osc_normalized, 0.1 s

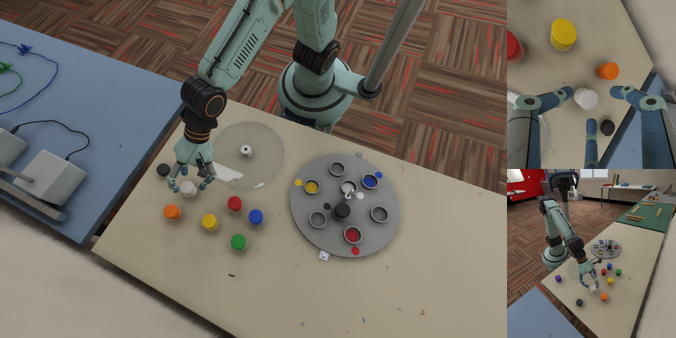R 574 -111 74, 53 -9 -84, 26 -93 27, 63, tips 0 -39 146, 34 20 146, -34 20 146. Base. Camera 692 204 703, -34 -25 -91, -49 87 -6

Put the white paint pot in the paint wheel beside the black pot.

[0.004, -0.011, -0.001, -0.003, 0.001, -0.003, 0.11, 0.000, 0.000, 0.000, 0.000, 0.000, 0.000, 0.000, 0.000, 0.000, 0.000, 0.000, 0.000]
